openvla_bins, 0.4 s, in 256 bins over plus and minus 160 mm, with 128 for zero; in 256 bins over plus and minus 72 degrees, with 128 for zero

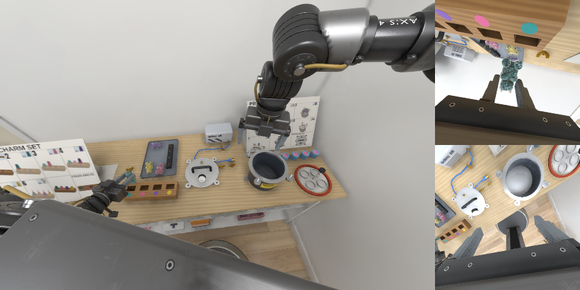R 133 -6 472, 0 64 77, 97 19 -16, 110. L -402 141 655, 19 -44 88, -98 -11 15, 34. Base. Camera 1492, 0 -64 -77

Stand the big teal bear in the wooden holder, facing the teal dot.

128 128 128 128 128 128 255 125 138 118 134 124 123 55 128 128 128
